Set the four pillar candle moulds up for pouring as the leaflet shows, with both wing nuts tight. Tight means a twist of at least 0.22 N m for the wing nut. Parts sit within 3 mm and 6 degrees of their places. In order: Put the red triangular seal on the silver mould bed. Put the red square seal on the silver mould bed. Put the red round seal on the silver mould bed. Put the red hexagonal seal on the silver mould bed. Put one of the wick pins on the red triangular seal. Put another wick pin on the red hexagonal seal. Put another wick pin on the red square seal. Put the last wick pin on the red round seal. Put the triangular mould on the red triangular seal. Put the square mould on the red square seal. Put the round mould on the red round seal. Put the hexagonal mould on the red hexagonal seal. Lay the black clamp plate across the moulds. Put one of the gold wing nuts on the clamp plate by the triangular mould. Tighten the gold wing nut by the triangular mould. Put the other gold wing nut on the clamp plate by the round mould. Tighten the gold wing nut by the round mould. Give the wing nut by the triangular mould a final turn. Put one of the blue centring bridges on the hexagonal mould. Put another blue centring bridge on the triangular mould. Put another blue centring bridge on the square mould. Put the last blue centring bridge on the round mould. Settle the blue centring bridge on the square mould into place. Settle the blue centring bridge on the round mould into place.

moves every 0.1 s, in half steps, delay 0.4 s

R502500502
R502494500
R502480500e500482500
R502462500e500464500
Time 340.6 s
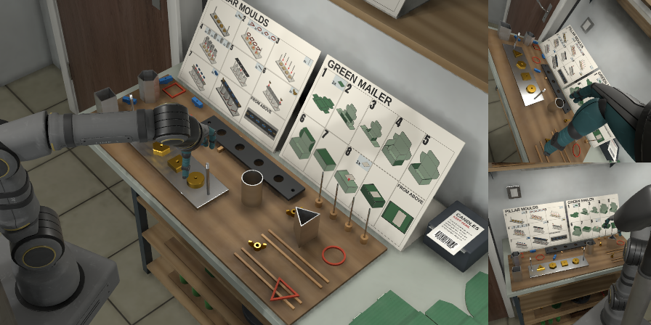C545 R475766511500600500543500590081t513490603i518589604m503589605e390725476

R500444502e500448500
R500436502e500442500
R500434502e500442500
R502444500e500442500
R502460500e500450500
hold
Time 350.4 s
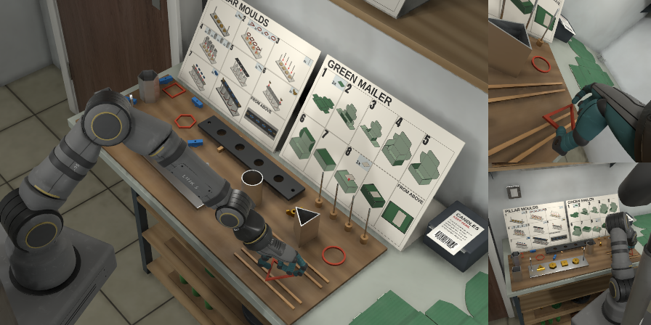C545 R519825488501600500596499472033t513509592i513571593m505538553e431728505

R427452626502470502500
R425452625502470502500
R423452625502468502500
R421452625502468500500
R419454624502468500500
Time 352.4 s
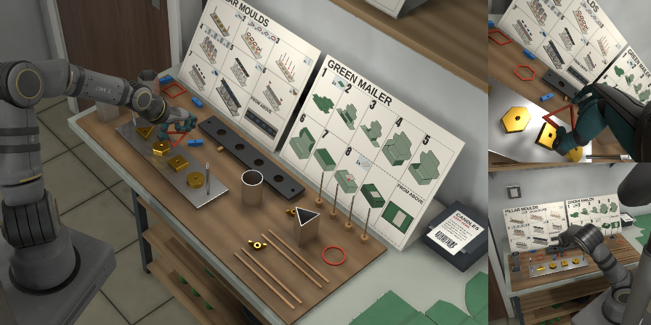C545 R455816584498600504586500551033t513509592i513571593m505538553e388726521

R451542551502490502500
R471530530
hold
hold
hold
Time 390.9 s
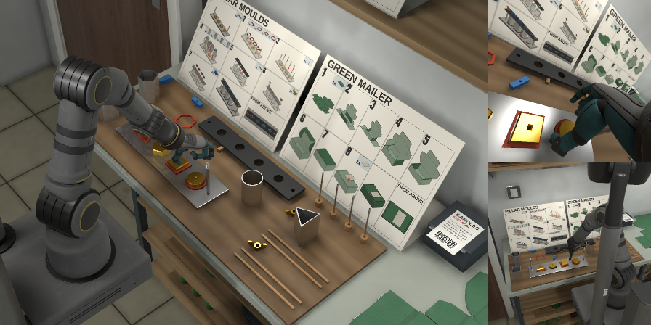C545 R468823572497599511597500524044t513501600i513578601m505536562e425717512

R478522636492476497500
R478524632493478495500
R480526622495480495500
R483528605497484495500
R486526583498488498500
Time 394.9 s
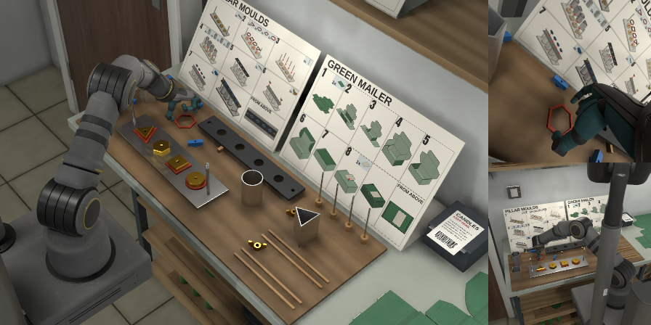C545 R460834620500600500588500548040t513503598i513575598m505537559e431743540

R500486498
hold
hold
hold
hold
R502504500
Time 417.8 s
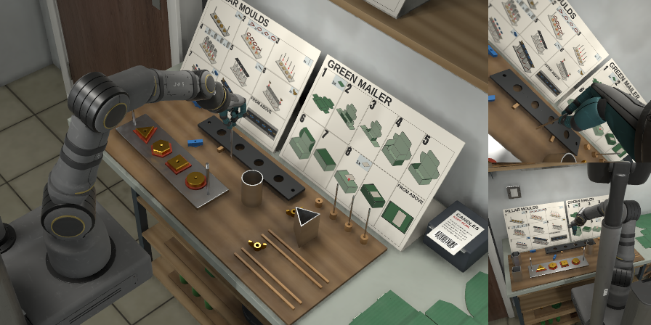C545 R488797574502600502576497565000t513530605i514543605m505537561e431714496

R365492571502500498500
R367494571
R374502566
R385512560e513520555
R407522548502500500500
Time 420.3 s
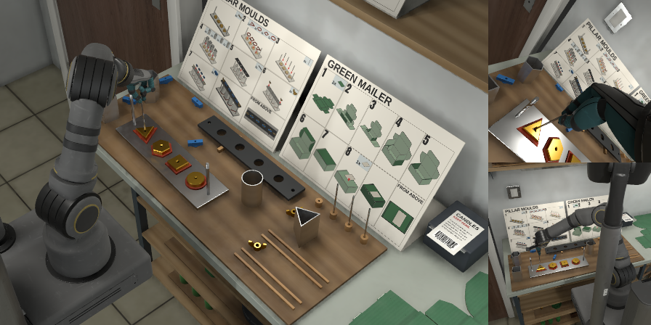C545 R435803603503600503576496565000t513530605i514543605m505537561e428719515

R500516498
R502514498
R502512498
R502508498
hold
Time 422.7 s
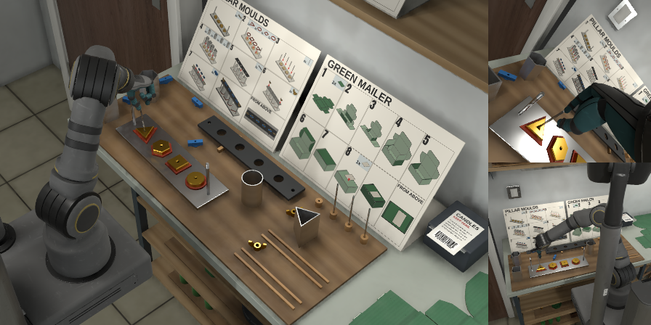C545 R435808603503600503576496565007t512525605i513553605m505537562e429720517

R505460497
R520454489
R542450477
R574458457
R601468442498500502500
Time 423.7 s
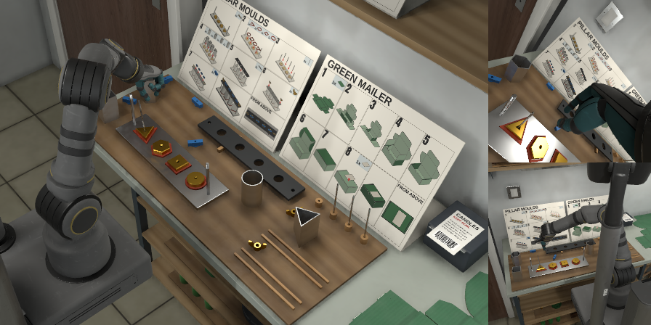C545 R447796596503600502576496565006t512526605i513553606m505537562e425714505

R635502421500500502500
R637500421e535504473
R636500423
R637502421498500500500
R635502421
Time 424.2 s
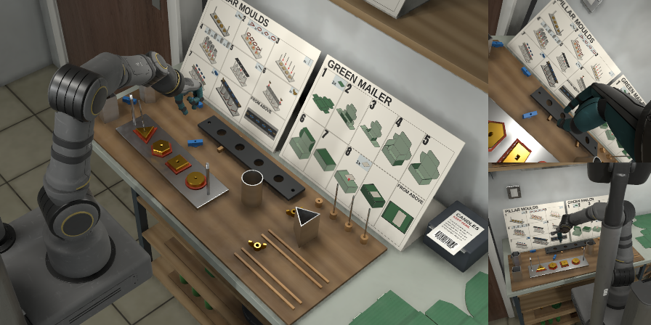C545 R472796581502600502576497565006t512526605i513553606m505537562e426712498

R635502421498500502500
R635502421
R635502421
R635502421
R635502421e581552452
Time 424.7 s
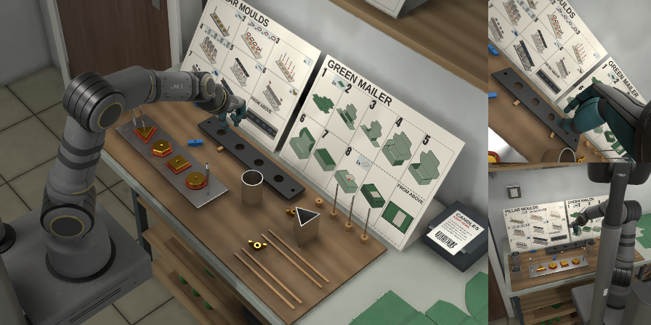C545 R498796566501600501576498565006t512526605i513553606m505537562e436715492

R635502421e580560454
R635502421498502500500e578566460
R633504421
R626516425
R612528433500500500500
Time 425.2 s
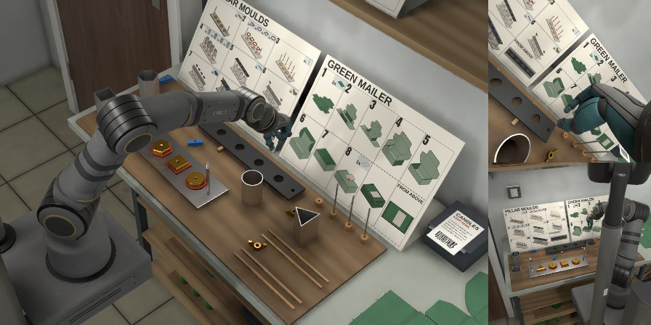C545 R524797551500600500576500565006t512526605i513553606m505537562e452723483

R590540448500500500500
R563544462
R538534478
R518520489
hold
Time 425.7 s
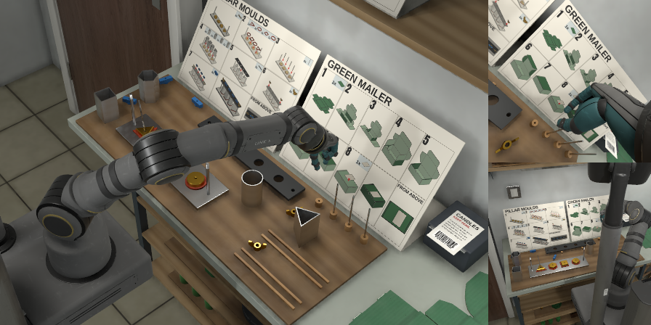C545 R549799537499600500576501565006t512526605i513553606m505537562e466738479

hold
hold
hold
R500506502t500501500i500499500
R497514504
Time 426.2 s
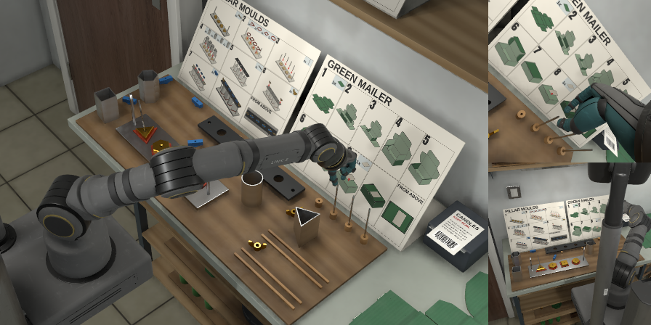C545 R555804533500600500576501565006t512526605i513553606m505537562e469743479

R497524504
R498530502
R500528502
R500522500
R500514500
hold
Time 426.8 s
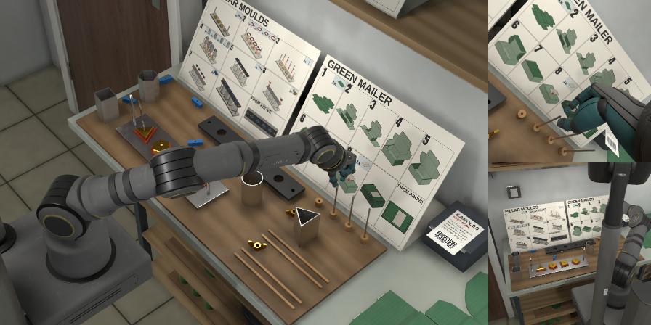C545 R555807533500600500576500565005t512526605i513552606m505537562e469743479

hold
hold
hold
hold
hold
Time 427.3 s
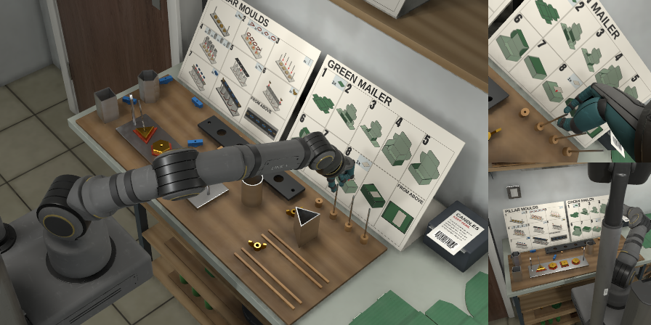C545 R555810533500600500576500565005t512527605i513552606m505537562e470744479

hold
Rt500506500i500494500
hold
Rt500506500i501493500
Rt500506499i501494499
Rt500502499i500497499
Rm500500499
hold
R500496500
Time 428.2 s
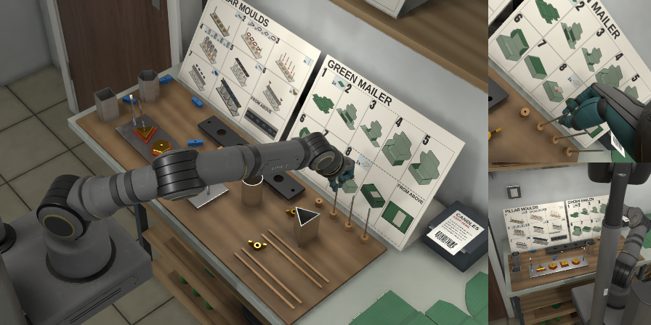C545 R555810533500600500576500565000t512532605i513547606m505537562e470744479

R500490500m500500499
R500482500
R500468500
R500450500
R500444500
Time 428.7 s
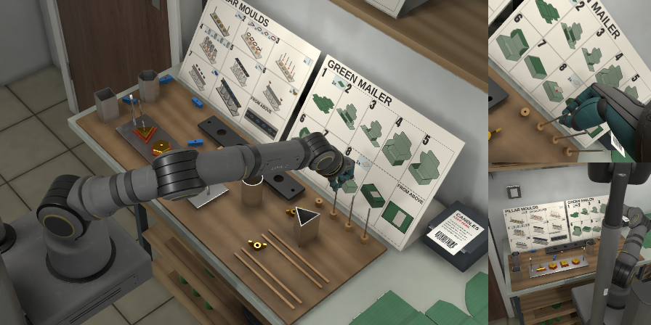C545 R555810533500600500576500565000t512532604i514546606m506537561e470744479

R500450502
R500464502
hold
hold
hold
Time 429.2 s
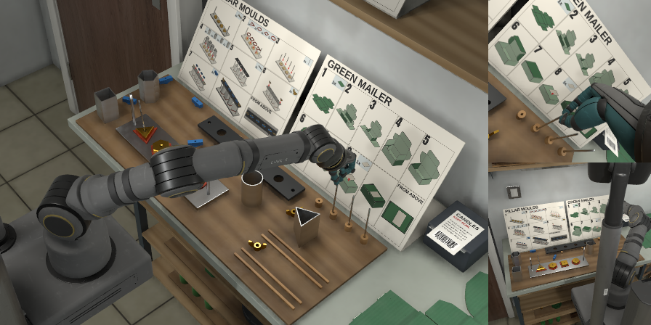C545 R555803533500600500576500565000t512532604i514546606m506537561e468742479

hold
hold
R482498513
R461498528
R435496550502500498500
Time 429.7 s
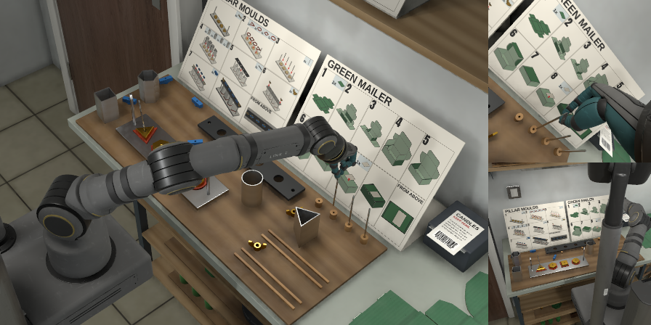C545 R555799534500600500576500565000t512532604i514546606m506537561e468741480

R413494563
R397494574
R384494578e442436523
R379494579
R376494579
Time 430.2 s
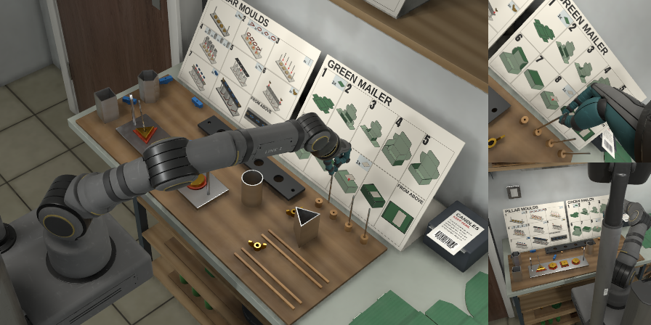C545 R549799538500600500576500565000t512532604i514546606m506537561e463735481

R374494577502498500500
R372494574
R371494570
R369494570502500500500
R368494565
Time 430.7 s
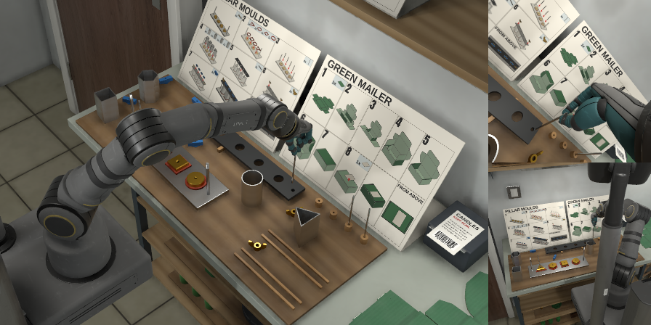C545 R526798554501600501576499565000t512532604i514546606m506537561e451723487

R366492563502500498500
R366492561
R365492559
R365494557
R364494553
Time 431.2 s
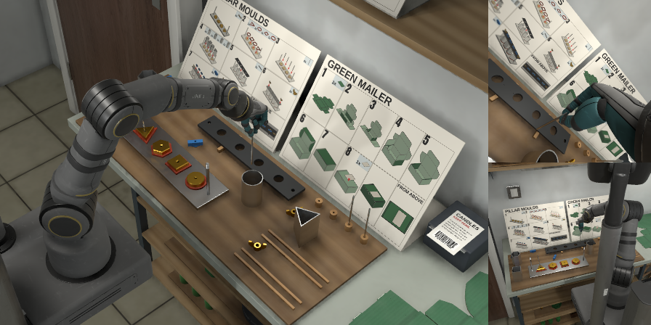C545 R501797568501600502576498565000t512532604i514546606m506537561e435715494

R362494550502500500500
R363494546
R372504542
R383514535
R406520529
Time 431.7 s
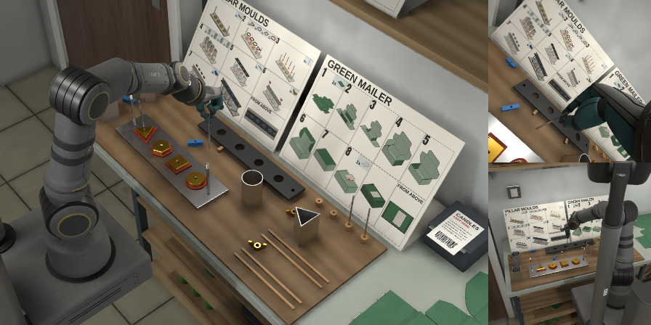C545 R474795579502600503576496565000t512532604i514546606m506537561e423712497

R430522521
R457516513t501502500
hold
hold
hold
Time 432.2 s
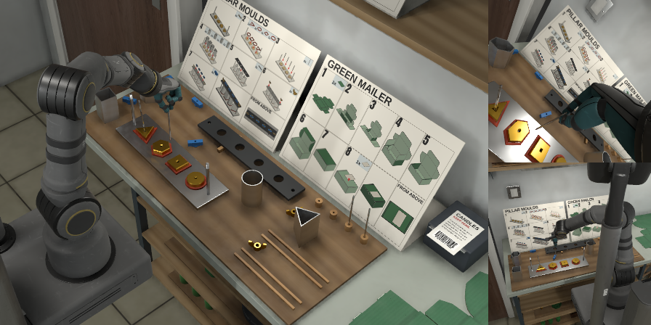C545 R451797587503600503576496565000t512532604i514546606m506537561e420712500

hold
hold
hold
R502500498
R504500499
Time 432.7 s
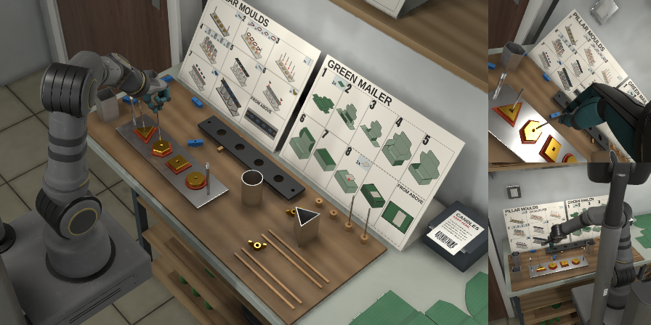C545 R446799588503600503576496565000t513532605i514546606m506537561e420712501

hold
hold
hold
R503510496
R503518494
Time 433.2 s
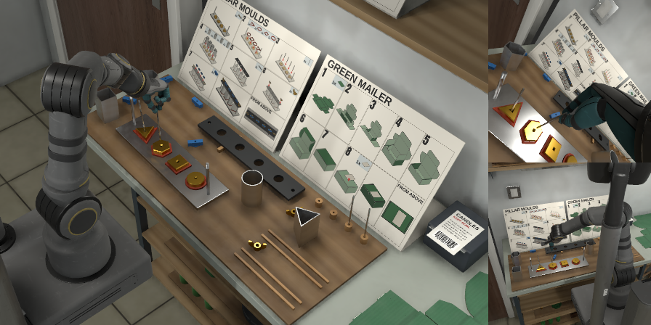C545 R447799588502600503576496565000t513532605i514546606m506537561e421712501

R503522494
R503520496
R502514498
R502510498
R502508498
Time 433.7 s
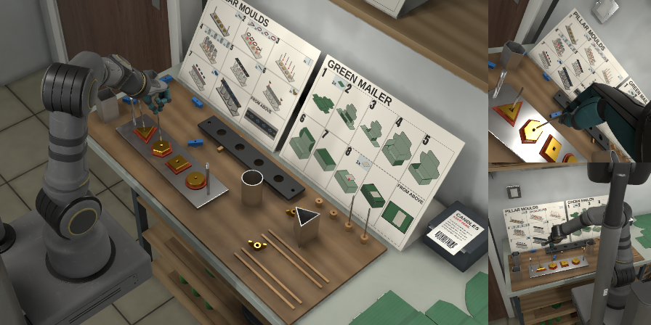C545 R447800588502600504576496565000t513532605i514546606m506537561e421712501

R502508498
R502508500
R502510500
R502512500
R502514500e515504507
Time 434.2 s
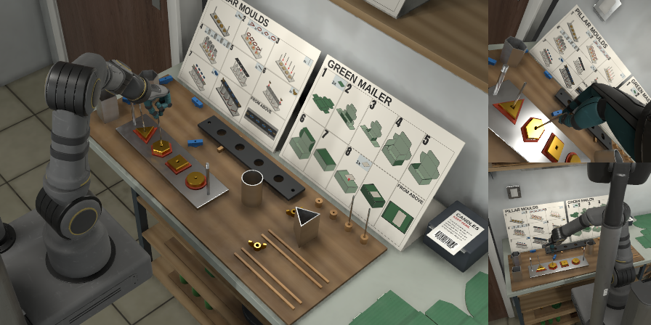C545 R447803587502600503576496565000t513532605i514546606m506537561e422713502

R502516500
R502516498
R502512498
R500508498
hold
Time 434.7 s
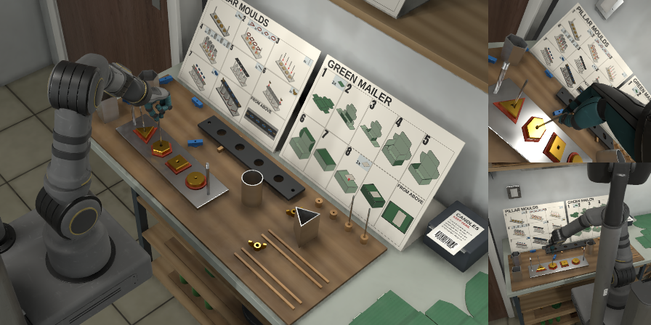C545 R447806588502600503576496565000t513532605i514546606m506537561e424713504

hold
hold
Rt500502499
Ri500498499
Ri500498500
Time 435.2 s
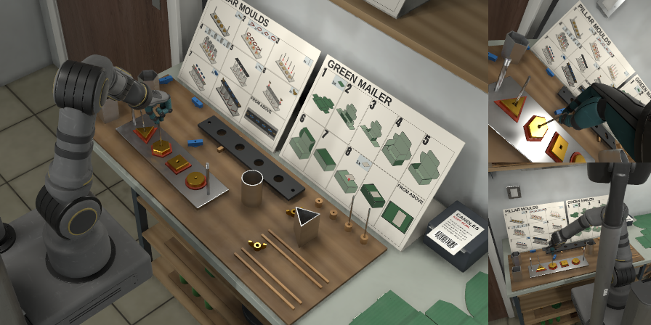C545 R447808587503600504576496565000t513532605i514546606m506537561e425714504

Ri500499500
Rt500499500i500501500
Rt500495500i500505499m500500501
Rt500494500i499510500m500500502
Rt500494500
Ri499506500
